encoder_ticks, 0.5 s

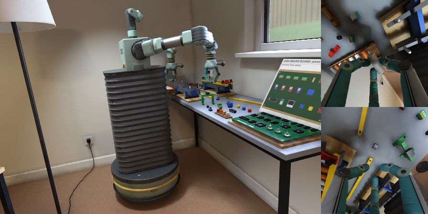R joints 101 44 -109 102 -113 92 29, 500 -244 860, 1 0 -100, -100 1 -1, 30, tips 0 -23 147, 20 12 147, -20 12 147. L joints 100 41 -110 134 -124 100 -29, 356 198 850, 0 13 -99, 0 -99 -13, 21, tips 0 21 146, 14 -11 145, -14 -11 144. Torso joints 289. Base. Camera -241 -1632 1093, 24 94 -24, 96 -27 -10
3195,2554,809,3212,766,3095,2378,30,0,-23,147,20,12,147,-20,12,147,3191,2519,800,3577,636,3182,1721,21,0,21,146,14,-11,145,-14,-11,144,289,0,0,2048

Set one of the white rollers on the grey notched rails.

3195,2554,809,3213,766,3095,2378,30,0,-23,147,19,12,146,-20,12,147,3147,2335,902,3460,689,3156,1804,6,0,15,144,13,-8,144,-13,-8,143,289,0,0,2048
